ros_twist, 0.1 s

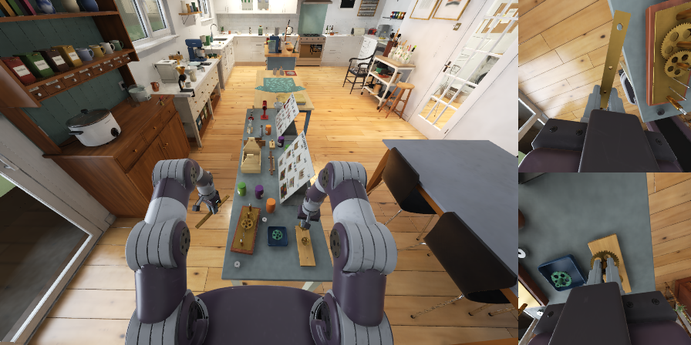R 462 -225 86, 0 0 -100, -16 -99 0, 11. L 518 232 124, 0 0 -100, -55 -83 0, 18. Base. Camera 27 0 868, 71 0 -70, 0 -100 0

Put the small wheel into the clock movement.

right_twist: {linear: {x: -0.009, y: 0.082, z: 0.104}, angular: {x: 0.00, y: 0.00, z: -0.09}}
right_gripper: {position: 0.006}
left_twist: {linear: {x: 0.000, y: 0.000, z: 0.000}, angular: {x: 0.00, y: 0.00, z: 0.00}}
left_gripper: {position: 0.007}
cmd_vel: {linear: {x: 0.000, y: 0.000}, angular: {z: 0.00}}
